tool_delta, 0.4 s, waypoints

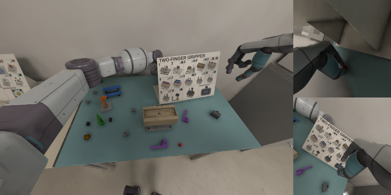R 381 259 347, 0 100 0, -26 0 97, 16, tips 21 33 154, 23 84 155, 9 54 93. L 215 534 689, 25 85 46, -93 9 34, 1, tips 22 -42 153, 25 -73 155, 9 -54 90. Base. Head 11 51. Camera 559, 0 77 63, 100 0 0

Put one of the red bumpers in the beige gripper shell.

R500500500500500500499t500500500i500499499m500500499 L497499495499501501499t501492498i501508498m500500494 B499500500 E499499
